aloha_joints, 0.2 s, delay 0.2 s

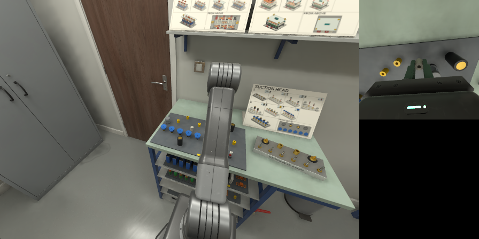R joints -9 53 63 0 64 9, 678 36 933, 0 0 -100, 0 -100 0, 19. Torso joints 480. Base. Camera -86 32 1533, 73 28 -63, 36 -93 0
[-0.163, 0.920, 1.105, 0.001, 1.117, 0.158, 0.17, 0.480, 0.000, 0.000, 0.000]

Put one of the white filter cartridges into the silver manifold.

[-0.046, 0.828, 1.118, 0.001, 1.197, 0.041, 0.09, 0.480, 0.000, 0.000, 0.000]
